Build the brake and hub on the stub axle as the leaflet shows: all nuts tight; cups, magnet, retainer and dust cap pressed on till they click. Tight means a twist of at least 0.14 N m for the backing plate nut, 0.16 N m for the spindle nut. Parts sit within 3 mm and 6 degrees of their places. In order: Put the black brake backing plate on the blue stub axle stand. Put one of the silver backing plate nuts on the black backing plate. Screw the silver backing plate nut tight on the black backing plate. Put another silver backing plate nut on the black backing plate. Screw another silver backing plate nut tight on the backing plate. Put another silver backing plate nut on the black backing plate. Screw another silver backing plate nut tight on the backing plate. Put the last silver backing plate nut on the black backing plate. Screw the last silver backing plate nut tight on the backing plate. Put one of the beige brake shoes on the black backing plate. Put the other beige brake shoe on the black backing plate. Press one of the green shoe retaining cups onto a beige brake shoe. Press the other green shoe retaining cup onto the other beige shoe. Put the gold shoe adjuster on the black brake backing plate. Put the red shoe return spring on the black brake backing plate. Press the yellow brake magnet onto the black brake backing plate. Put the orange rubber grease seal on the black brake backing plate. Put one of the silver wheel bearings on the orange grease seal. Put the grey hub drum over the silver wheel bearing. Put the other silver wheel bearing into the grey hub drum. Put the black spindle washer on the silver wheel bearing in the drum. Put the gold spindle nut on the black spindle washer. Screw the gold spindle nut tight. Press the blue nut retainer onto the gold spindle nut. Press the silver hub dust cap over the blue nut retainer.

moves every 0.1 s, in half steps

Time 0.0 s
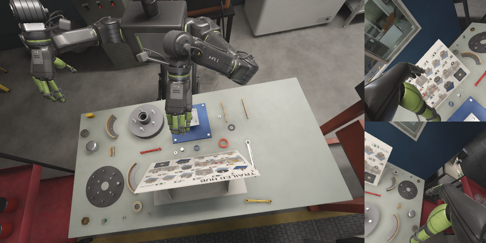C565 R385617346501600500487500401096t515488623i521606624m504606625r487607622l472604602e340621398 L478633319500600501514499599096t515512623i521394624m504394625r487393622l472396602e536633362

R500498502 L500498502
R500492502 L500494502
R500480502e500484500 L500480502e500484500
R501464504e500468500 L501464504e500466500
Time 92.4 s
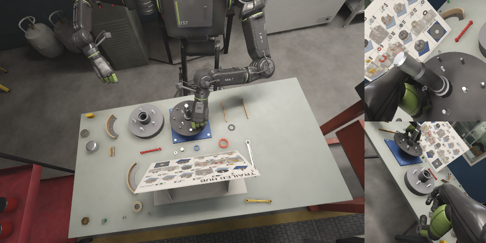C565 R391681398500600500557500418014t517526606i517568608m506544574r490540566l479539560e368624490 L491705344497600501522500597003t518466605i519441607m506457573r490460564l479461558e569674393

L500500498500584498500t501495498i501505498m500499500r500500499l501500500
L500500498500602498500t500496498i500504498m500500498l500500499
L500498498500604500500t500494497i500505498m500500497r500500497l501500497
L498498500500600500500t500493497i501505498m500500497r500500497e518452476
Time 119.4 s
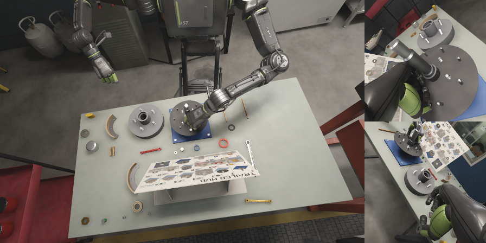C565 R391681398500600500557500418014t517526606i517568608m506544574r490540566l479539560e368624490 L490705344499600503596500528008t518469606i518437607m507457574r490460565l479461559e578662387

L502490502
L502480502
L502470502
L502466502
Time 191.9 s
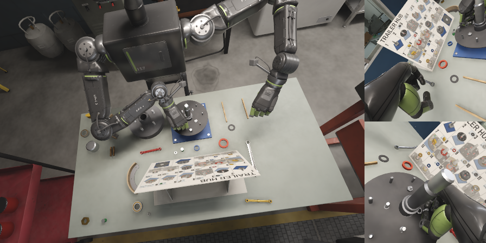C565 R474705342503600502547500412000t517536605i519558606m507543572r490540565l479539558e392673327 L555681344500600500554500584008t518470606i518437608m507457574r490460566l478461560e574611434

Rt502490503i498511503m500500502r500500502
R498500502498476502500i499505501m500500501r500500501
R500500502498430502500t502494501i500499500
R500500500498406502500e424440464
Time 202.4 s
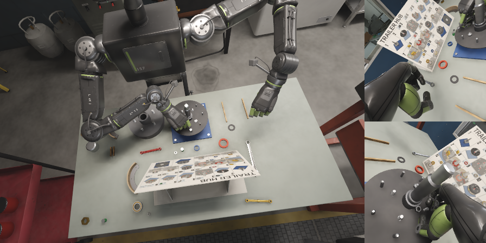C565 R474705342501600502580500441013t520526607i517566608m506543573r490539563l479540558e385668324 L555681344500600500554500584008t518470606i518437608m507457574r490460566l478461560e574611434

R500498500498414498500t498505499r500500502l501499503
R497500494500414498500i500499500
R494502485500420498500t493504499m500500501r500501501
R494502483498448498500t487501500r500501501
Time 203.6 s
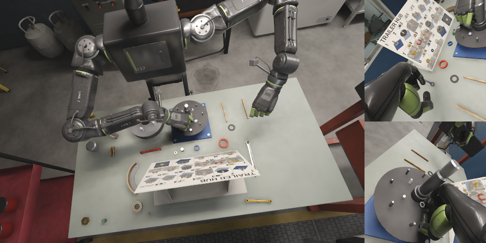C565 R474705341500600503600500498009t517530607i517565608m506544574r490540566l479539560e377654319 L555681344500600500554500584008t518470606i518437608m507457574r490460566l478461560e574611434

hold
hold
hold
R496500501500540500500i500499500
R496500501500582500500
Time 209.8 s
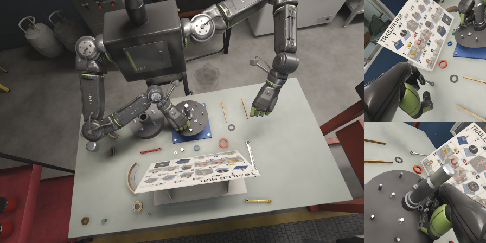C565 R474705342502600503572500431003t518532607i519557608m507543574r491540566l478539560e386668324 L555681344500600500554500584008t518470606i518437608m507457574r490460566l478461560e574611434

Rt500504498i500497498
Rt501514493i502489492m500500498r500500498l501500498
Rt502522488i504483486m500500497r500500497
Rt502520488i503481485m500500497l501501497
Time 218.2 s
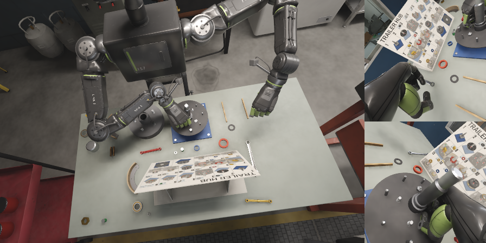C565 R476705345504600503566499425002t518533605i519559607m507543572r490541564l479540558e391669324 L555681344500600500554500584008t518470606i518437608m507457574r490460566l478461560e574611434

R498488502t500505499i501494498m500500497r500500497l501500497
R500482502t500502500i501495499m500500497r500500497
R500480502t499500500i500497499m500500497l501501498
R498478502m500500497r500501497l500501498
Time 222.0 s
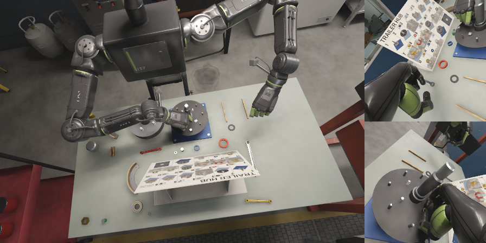C565 R475703341501600505600499491002t517534606i519558608m507545563r490543556l478542551e376653318 L555681344500600500554500584008t518470606i518437608m507457574r490460566l478461560e574611434

R496504501502556500500t501509495
R496504501502576500500e526554517
R494504501502588500500
R494504501502592500500
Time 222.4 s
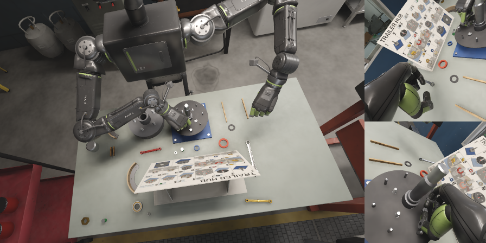C565 R474703341504600504580499440002t518534606i520558608m507545563r490543556l478542551e381663322 L555681344500600500554500584008t518470606i518437608m507457574r490460566l478461560e574611434

R494504501502596500500e579560528
R494504501502590500500t500507497i500493497
R496504501502556502500t500502499i500497499
R496502501502522502500t500499500i500501500
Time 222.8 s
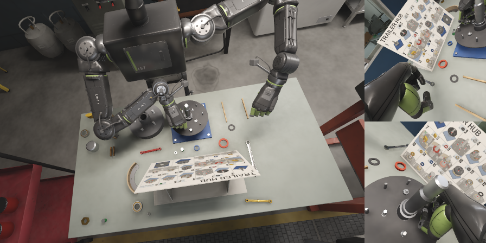C565 R474703341505600502541500409002t518534606i519558608m507545563r490543556l478542551e395674328 L555681344500600500554500584008t518470606i518437608m507457574r490460566l478461560e574611434

Rt500496501i500503500
Rt500495500i500505500
hold
Rt500500499i500503500m500499504r500498503l500499501
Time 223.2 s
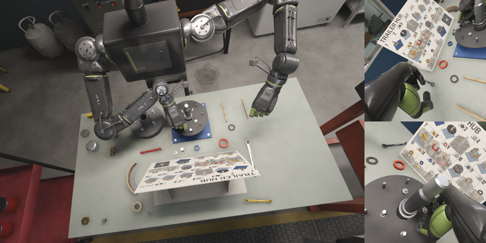C565 R474704341505600502540500408009t518529606i519562608m507545563r490543556l478542551e395674328 L555681344500600500554500584008t518470606i518437608m507457574r490460566l478461560e574611434

Rt500501500i499502500m500500506r500497504l501497503
Ri499501500m500500506r500498506l500498505
R500498502498476500500m499500506l500499503
R502498502496434501500m499499505l500500502e449458471
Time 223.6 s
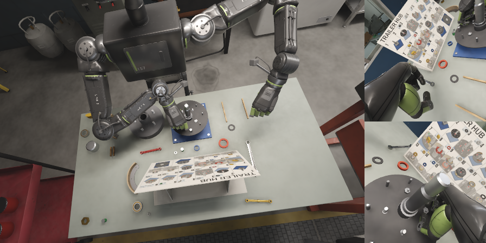C565 R474704341504600502552500414008t518530606i518564608m506544571r490540562l478539556e394673327 L555681344500600500554500584008t518470606i518437608m507457574r490460566l478461560e574611434

R500498500496406503500r500500502l501500502
R498498500496396501500r500500502
R498498502498398500500m500500501r500500502l500500502
R496502499498400500500t497498501r500500502l500500502
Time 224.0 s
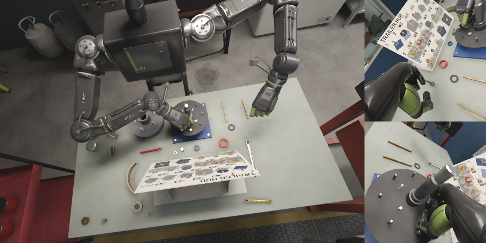C565 R475704342499600502596501472005t520533605i518564608m506544574r490540565l479539558e380659320 L555681344500600500554500584008t518470606i518437608m507457574r490460566l478461560e574611434

R494500497500422498500t497499500i500497499
R496496498501458494500t499509496i501490495m500500498r500500499l500500499e489462489
R498498502502508496500t502520490i504482489m500500497r500500497l501500497e497512506
R498498502502560500500t503523487i505480487m500500497
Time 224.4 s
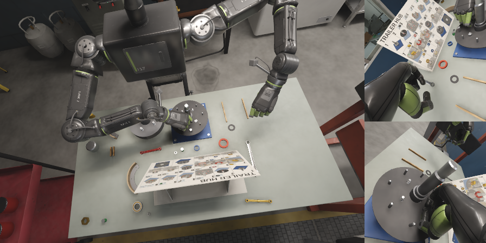C565 R474704341500600503599500488002t518535605i518559606m506544572r490540563l479539557e377653318 L555681343500600500554500584008t518470606i518437608m507457574r490460566l478461560e574611434

R498498502502592500500t502518490i503484491m500500497r500500497l501501497
R498498502502604498500t502515492i503486493m500500497r500500497
R500498502502606498500t502514492i503487493m500500497l500500498
R500500500502606500500t503512493i502489494m500500497r500500497l500500498e595564532
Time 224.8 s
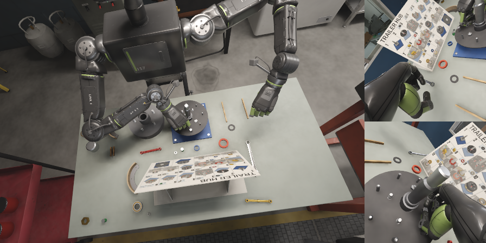C565 R474704341502600502564500423001t517535606i524558607m506544568r490540560l479540554e386668324 L555681344500600500554500584008t518470606i518437608m507457574r490460566l478461560e574611434

R500500502500582500500t501506497i499494497m500500499r500500499l500500499
Rt500501500i495501500m500500502r500500501l500500501
R498500500498488500500t500498500i498503500
R498500500498440500500t500497501i499504500
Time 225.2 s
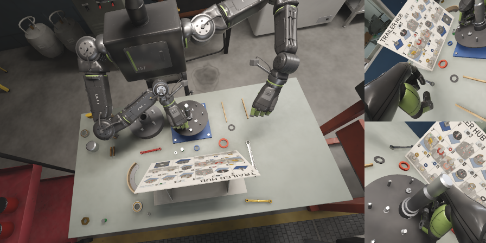C565 R475704342503600501553500415003t516534606i519560607m506544569r491540561l479540555e394673327 L556681344500600500554500584008t518470606i518437608m507457574r490460566l478461560e574611434

R496500498498410500500e423442468
R496498499498398500500t500499500
R498498500498398500500
R496500499498400500500
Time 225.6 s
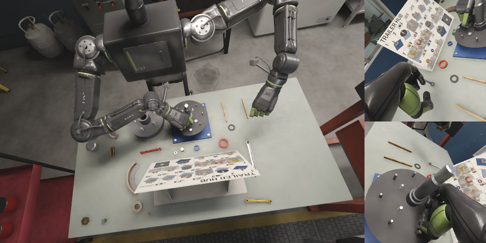C565 R475704342499600502596501473004t519533606i518562607m506544569r491540561l479540555e380660321 L555681344500600500554500584008t518470606i518437608m507457574r490460566l478461560e574611434

R495500495498422498500t498500500i500499500m500500505r500500505l500499505
R499498496501460496500t501508496i501493497m500500503r500500503l500500503
R498498500502508498500t502516492i502486493m500500499r499501500l500501500
R498498502502560498500t502520489i503484491r500500497l501501497e507556521
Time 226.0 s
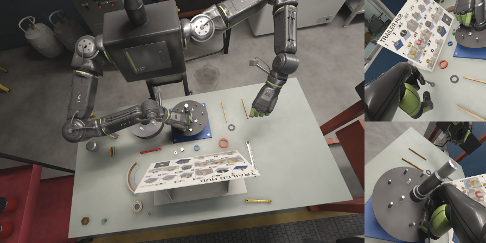C565 R474704341500600503599501488001t518535605i518560606m506544571r490541563l478540557e377654318 L555681343500600500554500584008t518470606i518437608m507457574r490460566l478461560e574611434

R498496502502592498500t501515492i502488494m500500497r500500497
R498496502502604498500t502514493m500500497r500500497l501501498
R500498502502606500500i502489494m500500497r500500497l500500498
R500498500502604500500t502511493i502490494m500500497l500500498e597558531
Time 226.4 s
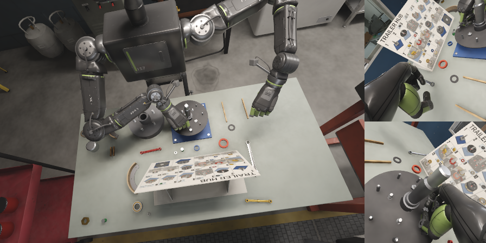C565 R474704341502600503564500423001t517536606i518559607m506544567r490540559l479540554e386670325 L555681344500600500554500584008t518470606i518437608m507457574r490460566l478461560e574611434

R500498502500580500500t501506497i501495498m500500499r500500499l500500499
R500498500498538500500t499500500i500500501m500500502r500500502l500500501
R500498500498486500500t500498500i500502500m500500502r500500502
R500498500498440500500t500497501i499504500
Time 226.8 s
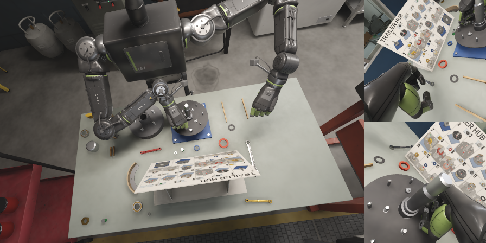C565 R474704342503600501553499415003t516534606i518560607m506544568r490540561l479540554e394674328 L555681344500600500554500584008t518470606i518437608m507457574r490460566l478461560e574611434

R498500498498410502500
R498500500498398502500t500499500e422430466
R498498502498398500500
R496500499498398500500
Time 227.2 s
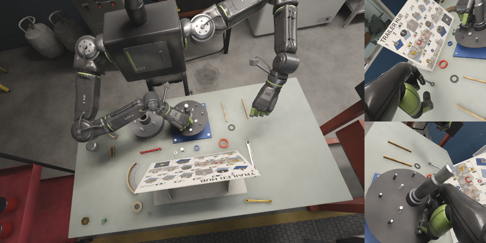C565 R475704342499600502596501473005t518533607i518563607m506544568r490540561l479540555e380661321 L555681344500600500554500584008t518470606i518437608m507457574r490460566l478461560e574611434

R494500497500422498500t497498500
R497496496501462496500
Rm500500501l501500501
Rt501499500m500500503r500500502l500500502
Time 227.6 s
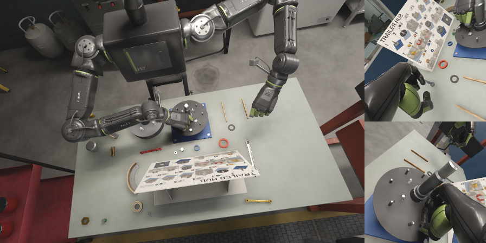C565 R474704341500600503600500499007t516531607i518563607m506544568r491540561l479540555e377653318 L555681344500600500554500584008t518470606i518437608m507457574r490460566l478461560e574611434

Rm500500505
Rt501503499i500498500m500500505r500500505l500499504
R498498502500498500500t502511495i502491496m500500501r500500502l500499502
R498500502500520500500t501504499i501497499m500500501r500500502l500499502e503524508
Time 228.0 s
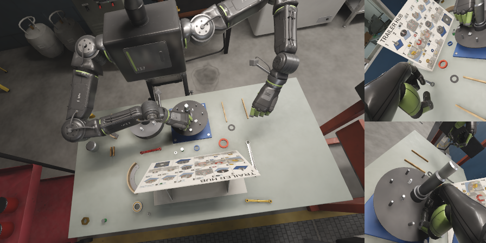C565 R474704341500600503600500498001t518535605i519559606m506543573r491540565l478539558e376653318 L555681344500600500554500584008t518470606i518437608m507457574r490460566l478461560e574611434

R498498502502560500500t501510495i501491496m500500499r499500499l500500499
R498498502502592500500t502515492i502488493m500500497r500500497l501501497
R500496502502602500500i503487493r500500497
R500498502502604498500t502515492i503486493m500500497r500500497
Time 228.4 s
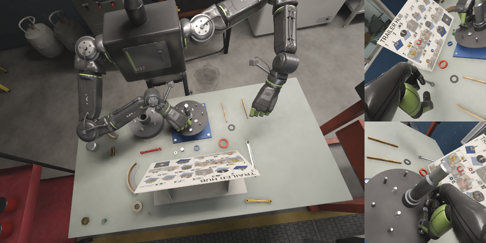C565 R474704341502600503578501437000t518535606i524558606m506543570r490540562l479540556e382666323 L555681344500600500554500584008t518470606i518437608m507457574r490460566l478461560e574611434

R500498502500606498500t501513492i500488494m500500497r500500497l500500498
R500498502500582500500t502507496i496495497m500500499r500500499l500500499e581544529
Rt501500500i499500500m500500502r500500501l500500501
R498500500498486502500t502498500i501503500m500500502
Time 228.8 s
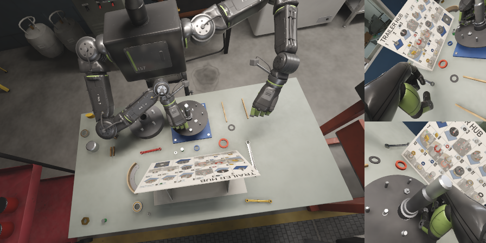C565 R474703341503600501544500410001t517534606i521558607m506543570r490540561l479540555e395676329 L556681344500600500554500584008t518470606i518437608m507457574r490460566l478461560e574611434

R498500500498440500500t501497501i501504500
R498500500498410500500
R498498500498398500500t500499500
R500498502498398500500e438426468
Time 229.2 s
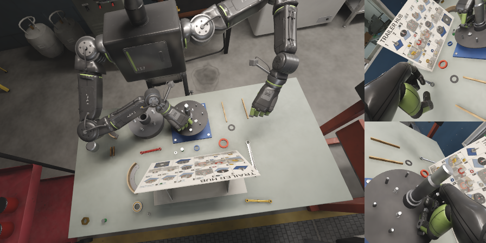C565 R475704342501600502589500455004t520534606i522562607m506543570r490540562l479540556e382667324 L555681344500600500554500584008t518470606i518437608m507457574r490460566l478461560e574611434

R496500501498400500500
R494500497500422498500t497499500i496501501m500500504r500500504l500499504
R498496498501458496500t499505498i497497499m500500503r500500503l500499503
R500498502500506498500t501513494i499490495m500501500r500501500l501500500
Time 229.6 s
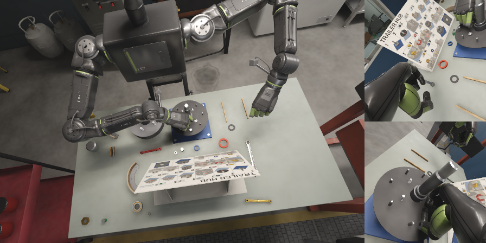C565 R474704341500600502600500498002t518534606i519561606m506543573r490540565l479539559e377654319 L555681343500600500554500584008t518470606i518437608m507457574r490460566l478461560e574611434

R498498504502556498500t502519490i502484491m500500497r500500497l501500497
R499496504502588498500t502516491i502487493m500500497
R499496504502602498500t502513493i501489495m500500497r500500497l500500498
R501496504502604498500m500500497r500500497l500500498e577566526
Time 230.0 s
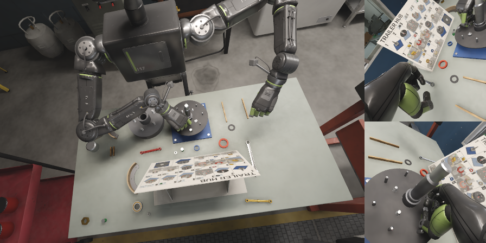C565 R474704341502600503579500439000t517536606i521559607m506544569r491540561l479539556e382666323 L555681344500600500554500584008t518470606i518437608m507457574r490460566l478461560e574611434

R500498502502606500500t502511494i499491495m500500497l500501498
R500498502500586500500t501507496i499495497m500500499r500500499l500500499
R500498500500544500500t500501500i501500500m500500502r500500501l500500501
R500498500498492500500t501498500i502502500r500500502
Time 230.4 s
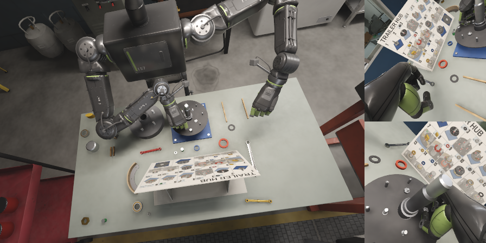C565 R474704342503600502543500410001t516535606i521559607m506544568r491540560l479539555e396676329 L555681344500600500554500584008t518470606i518437608m507457574r490460566l478461560e574611434

R500498498498444500500t500497500i501503500e451464476
R498500498498412500500
R498498500498400500500t500499500
R498498502498398500500
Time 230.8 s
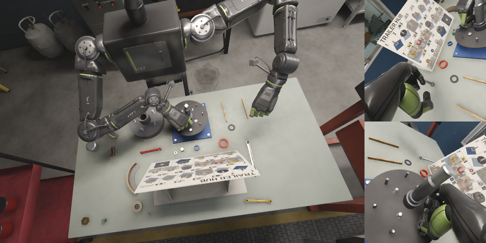C565 R475704342500600502589501454004t519534606i521562607m506544569r491540562l479539555e383666323 L555681344500600500554500584008t518470606i518437608m507457574r490460566l478461560e574611434

R496500499498400500500e453422470
R494500497499418496500t498499500i497499501m500500505r499500505l500500504
R499496496501456496500t500504498i497497499m500500504r499500504
R498498500502502498500t501511495i499491496m500500501r500501500l500500501
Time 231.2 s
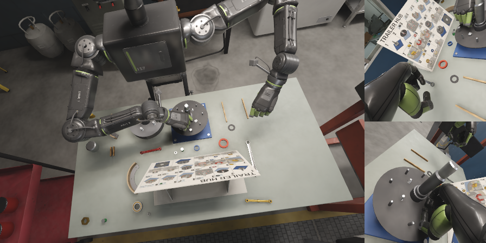C565 R474704341500600502600500498002t518534605i518560607m506543573r490540565l478539559e377654319 L555681343500600500554500584008t518470606i518437608m507457574r490460566l478461560e574611434

R498498504502552500500t502517491i502486492m500500497r500500497l501500497
R498498504502586500500t502514493i502489494r500500497
R499498504502600498500t502512494i502490495m500500497r500500497l501501498
R500498502502604498500i502491495m500500497r500500497l501501498e573568526
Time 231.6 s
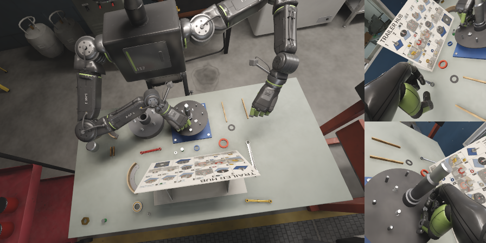C565 R474704341502600503580500440001t517536606i518560607m506544569r490540561l479540555e381665323 L555681344500600500554500584008t518470606i518437608m507457574r490460566l478461560e574611434

R500498502502606498500t502510495m500500497l500500498
R502498502500590500500t501506497i501495497m500500499r500500499l500500499
R502498502500548500500t500501500i500499500m500500501r500500501l500500501
R502498500498498500500t500498500i500502500m500500502
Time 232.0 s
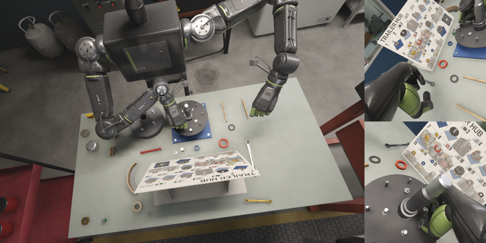C565 R474704342503600502543500410001t517535606i518560607m506544568r490540560l479540555e396675329 L555681344500600500554500584008t518470606i518437608m507457574r490460566l478461560e574611434

R500500498498448500500t500497500i499503500e455464476
R498500498498414500500
R496498499498400500500
R498498502498398500500
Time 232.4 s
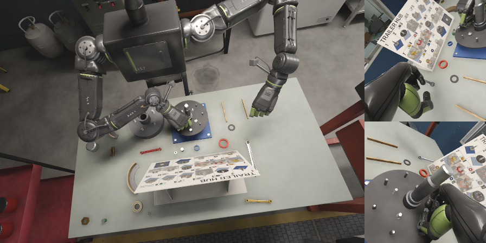C565 R475704342501600503588500452004t519534606i518562607m506544569r490540561l479540555e383666323 L555681344500600500554500584008t518470606i518437608m507457574r490460566l478461560e574611434

R496500499498400500500
R494500497498416498500
R497498496501454496500t497499500
Rt499499500r500500501
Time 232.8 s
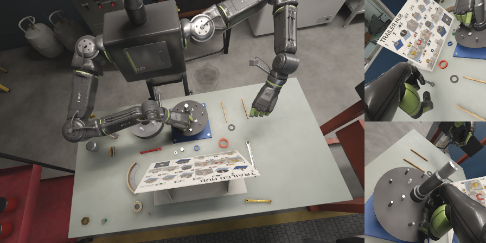C565 R474704341500600503600500498005t516532606i518563607m506544569r490540561l479540555e377654319 L555681343500600500554500584008t518470606i518437608m507457574r490460566l478461560e574611434

R500498502500498498500t500499500i500501500m500500503r500500502l500500502
Rt501499501m500500504r500500503
Rt501501500i500499500m500500504r500500504l500499504
R496498501500498500500t501508497i501492497m500500501r500500501l500499502
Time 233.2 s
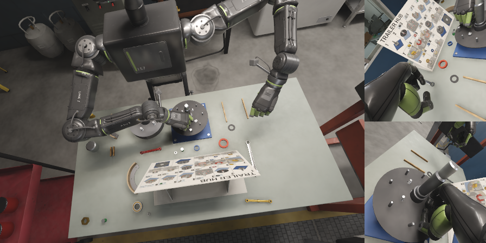C565 R475704341501600503600499499005t517532606i518563607m506543573r490540565l478539559e376654319 L555681344500600500554500584008t518470606i518437608m507457574r490460566l478461560e574611434

R496498501500512500500t500503500i500498501m500500502r500500502l500499502
R498498502502552502500t501509496i501493497m500500499r500500499l501500499
R498498502502588500500t502514492i502489493m500500497r500500497l501501497
R500498502502602498500t502514492
